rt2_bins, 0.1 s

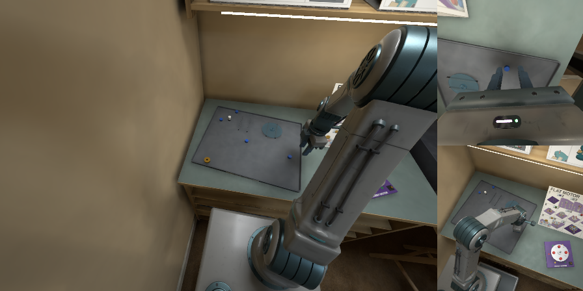R 473 -129 98, 0 -1 -100, -99 -14 0, 34. Base. Camera -4 164 683, 59 10 -80, 18 -98 0

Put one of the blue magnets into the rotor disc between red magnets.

0 129 133 118 128 128 128 177 128 128 128
